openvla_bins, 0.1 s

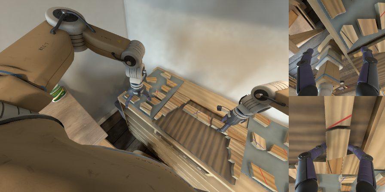R 455 177 576, 1 63 78, 65 -60 48, 51, tips 0 -34 146, 0 34 146. L -36 40 582, 0 63 78, 94 -26 20, 126, tips 0 75 146, 0 -74 147. Base. Camera 607, 0 -63 -78

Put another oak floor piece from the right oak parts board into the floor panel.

127 129 130 128 128 128 74 128 128 128 128 128 128 128 128 128 128 128 128 255 128 128 128 128 128 128 128 128 128
